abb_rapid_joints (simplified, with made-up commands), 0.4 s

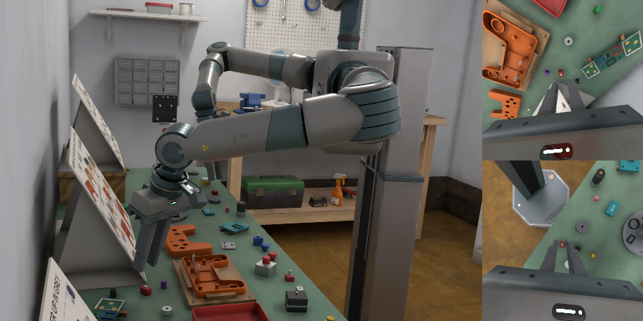R joints 100 42 -120 127 95 -55 -52, 419 -145 64, -19 23 -96, 77 63 0, 24. L joints 92 78 -106 92 98 -60 -29, 574 560 72, 23 -19 -95, 63 77 0, 24. Torso joints 674. Base. Camera 478 1505 503, -8 -97 -22, -100 7 6
T_ROB_R: MoveAbsJ [99.7,42.4,-120.3,127.2,95.4,-55.3,-51.6], v10, fine, tool0;
T_ROB_R: g_MoveTo 24.0;
T_ROB_L: MoveAbsJ [91.7,78.5,-105.8,92.2,98.2,-60.2,-28.9], v10, fine, tool0;
T_ROB_L: g_MoveTo 24.2;
Set_torso [674.5];
Set_base [0.0,0.0,0.0];

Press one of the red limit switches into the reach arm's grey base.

T_ROB_R: MoveAbsJ [95.7,41.2,-122.4,125.0,90.8,-52.6,-51.3], v100, fine, tool0;
T_ROB_L: MoveAbsJ [91.7,78.5,-105.8,92.3,98.2,-60.2,-28.9], v10, fine, tool0;
Set_base [-0.1,0.0,0.0];
